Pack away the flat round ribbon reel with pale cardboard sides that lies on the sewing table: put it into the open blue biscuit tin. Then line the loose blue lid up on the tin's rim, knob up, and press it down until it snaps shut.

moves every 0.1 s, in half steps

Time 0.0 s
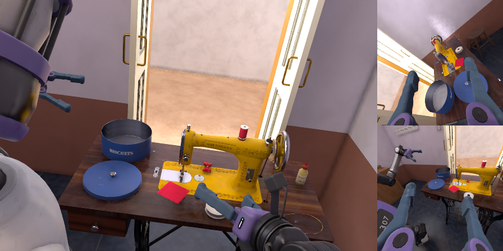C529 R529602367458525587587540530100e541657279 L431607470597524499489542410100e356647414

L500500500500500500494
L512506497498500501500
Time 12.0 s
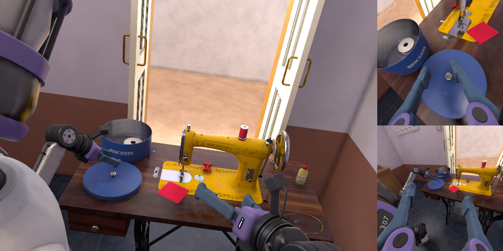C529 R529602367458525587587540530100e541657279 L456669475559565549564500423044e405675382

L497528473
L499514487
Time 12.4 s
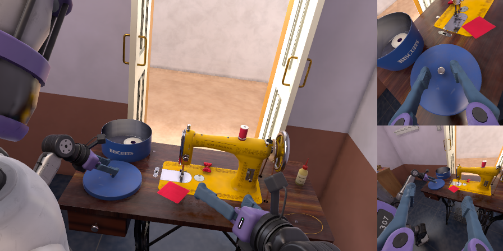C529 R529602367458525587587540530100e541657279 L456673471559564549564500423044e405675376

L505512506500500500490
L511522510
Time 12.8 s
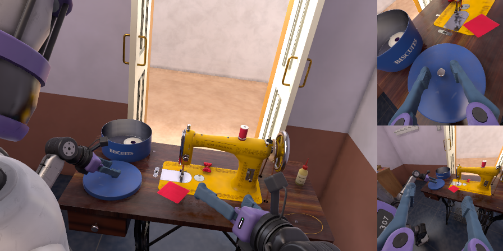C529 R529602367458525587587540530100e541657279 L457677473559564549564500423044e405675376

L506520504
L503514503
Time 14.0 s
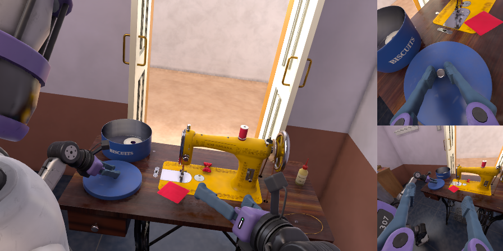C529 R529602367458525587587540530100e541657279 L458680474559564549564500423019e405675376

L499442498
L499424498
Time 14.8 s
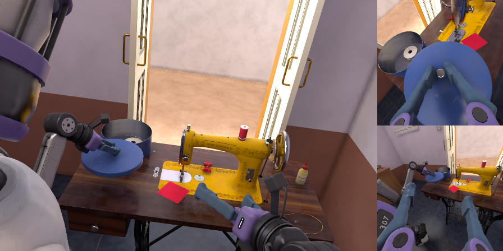C529 R529602367458525587587540530100e541657279 L458656473559564549564500423019e414674388

hold
hold
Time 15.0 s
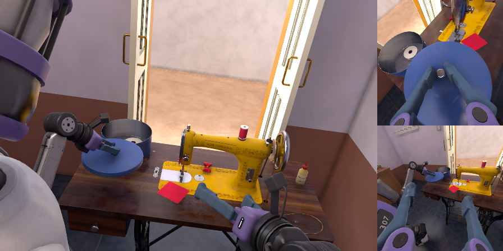C529 R529602367458525587587540530100e541657279 L458656473559564549564500423019e414674388

L502500519
L504500542498498501500
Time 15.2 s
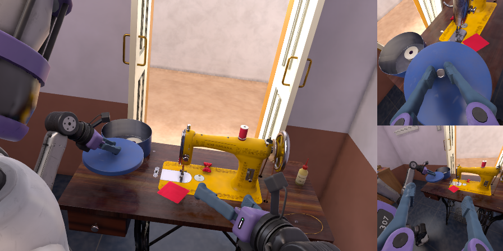C529 R529602367458525587587540530100e541657279 L458656475559564549564500423019e414673389

L506498566498494501500
L507498583499492503500
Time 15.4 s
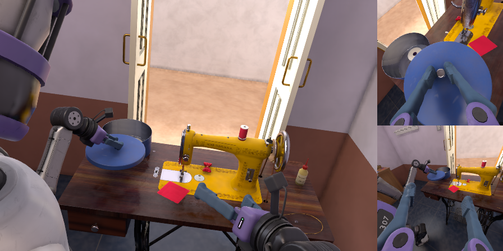C529 R529602367458525587587540530100e541657279 L459656485558565550566499425019e416672395

L506498592501492502500
L506498596500494500500
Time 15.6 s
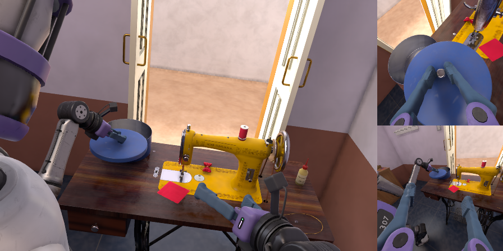C529 R529602367458525587587540530100e541657279 L460656495556565551568500426019e417669402

L506498600499492503500e510466570
L507496598499492503500e509462568
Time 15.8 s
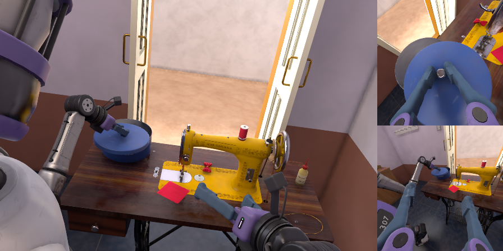C529 R529602367458525587587540530100e541657279 L461656506554567552570500428019e419665410

L506496590501492502500e510462561
L505498579500492500500
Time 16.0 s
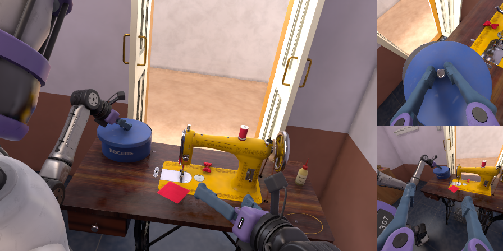C529 R529602367459525587587540530100e541657279 L461655514553567553571500430019e420661417

L504502562
L505502544501496502500
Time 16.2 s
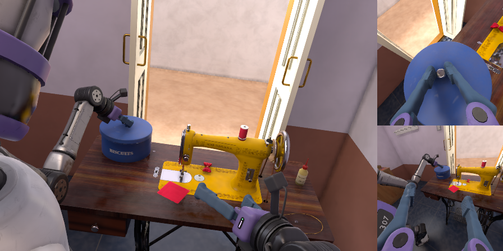C529 R529602367458525587587540530100e541657279 L462656521552567553572499431019e421657422

L502504530
L501506522
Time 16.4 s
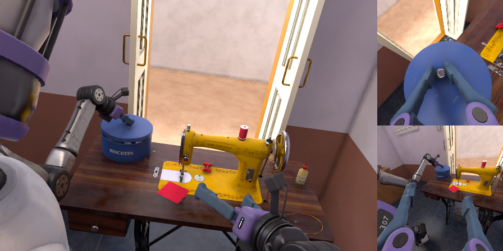C529 R529602367458525587587540530100e541657279 L462656525550567554573500432019e421655424

L501502513
hold
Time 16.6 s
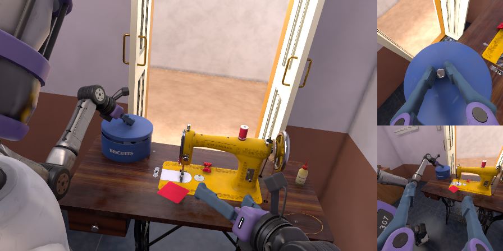C529 R529602367458525587587540530100e541657279 L462657526551567554573500432019e422654425

hold
hold
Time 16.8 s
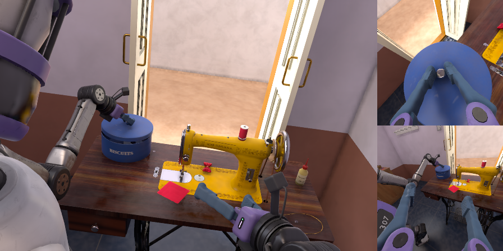C529 R529602367458525587587540530100e541657279 L462656526550567554573500432019e422654425

L498506501
L498510501
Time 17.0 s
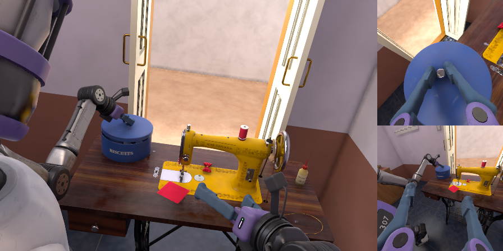C529 R529602367458525587587540530100e541657279 L462657526550567554573500432019e421655425

L500512500
L499512498
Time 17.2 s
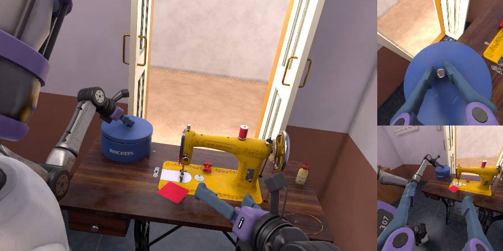C529 R529602367458525587587540530100e541657279 L462659526550567554573500432019e421655425

L499514498501498497500
L499512498
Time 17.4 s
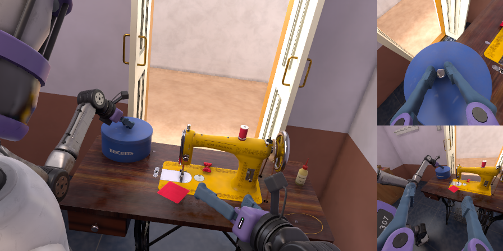C529 R529602367458525587587540530100e541657279 L462660526551566555574500432019e421656424

L499512498503500497500
L497512499505500496500
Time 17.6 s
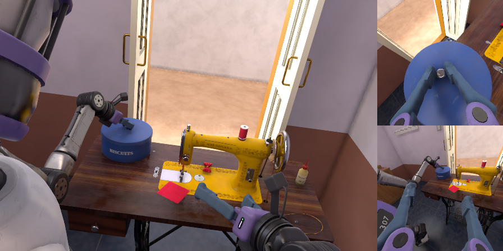C529 R529602367458525587587540530100e541657279 L462662526552565556574499432019e421657423

L497512499505500496500
L499510498502500499500
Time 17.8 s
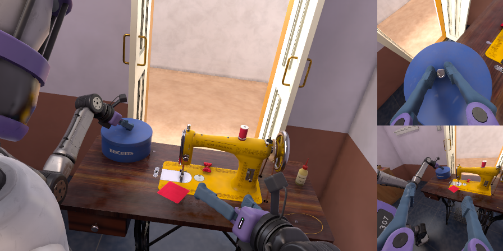C529 R529602367458525587587540530100e541657279 L461662526553563557574500432019e421658421

L500514500
L500516500
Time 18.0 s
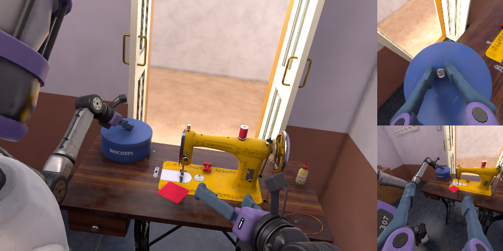C529 R529602366458525587587540530100e541657279 L461662526553563557574500432019e421658421

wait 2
L500510500
L500506500498500501523
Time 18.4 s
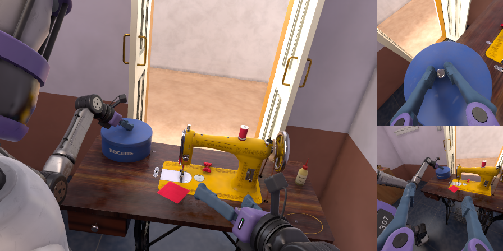C529 R529602366458525587587540530100e541657279 L461662526553563557574500432019e421658421

hold
hold
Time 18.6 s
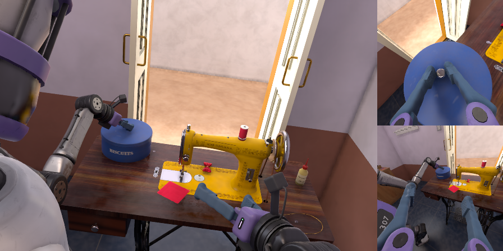C529 R529602367458525587587540530100e541657279 L461663526552563557574500432027e421658421

hold
hold
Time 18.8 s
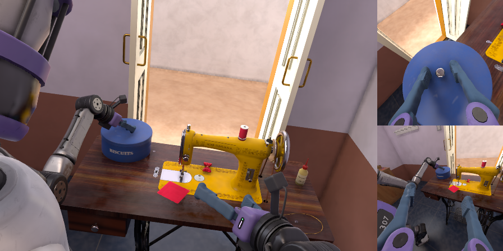C529 R529602367458525587587540530100e541657279 L461663526552563557574500432042e421658421

hold
L500496500
L497482497
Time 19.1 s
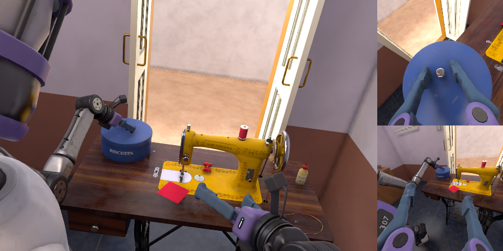C529 R529602367458525587587540530100e541657279 L461663526552564557574500432042e421658421

L492464493
L483446481e490498507
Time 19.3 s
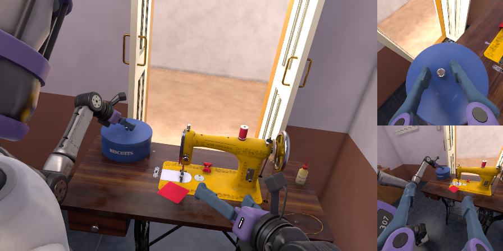C529 R529602367458525587587540530100e541657279 L461660525552564557574500432042e421657422

L475434474500500500540
L473436469500502500540
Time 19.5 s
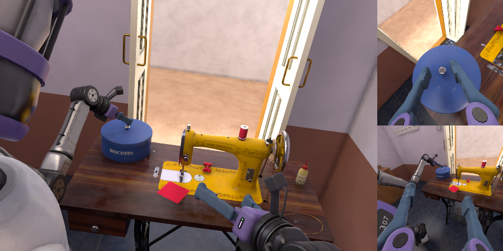C529 R529602367458525587587540530100e541657279 L459654523552563557574500433042e419657422

L473442470498502501540
L478458477498500501540
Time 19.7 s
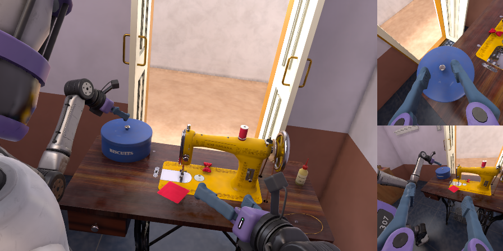C529 R529602367458525587587540530100e541657279 L456647519553563557573500432047e419657423

L487474486500500500540
L493488494500500500518
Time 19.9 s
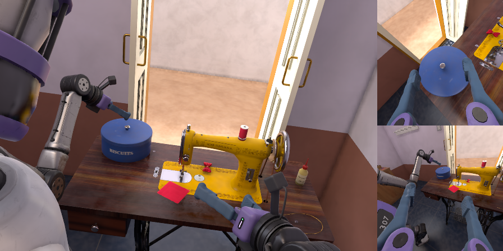C529 R529602367458525587587540530100e541657279 L453642517552564557574500432097e418657423

L497496499
hold
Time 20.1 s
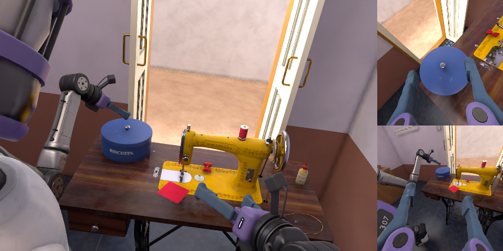C529 R529602367458525587587540530100e541657279 L453641517552564557574500432100e418657423

hold
hold
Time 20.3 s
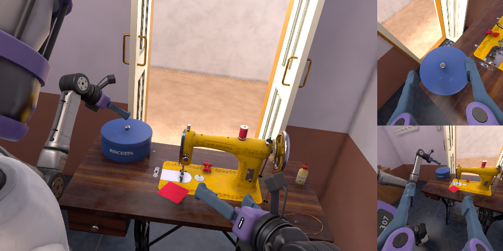C529 R529602367458525587587540530100e541657279 L453641517552564557574500432100e418657423

hold
hold
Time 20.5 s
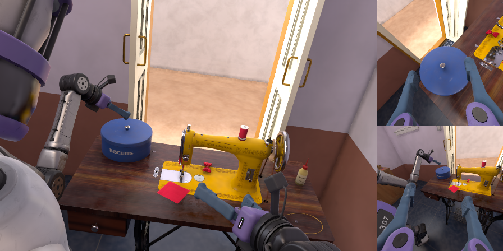C529 R529602367458525587587540530100e541657279 L453641517552564557574500432100e418657423

hold
hold
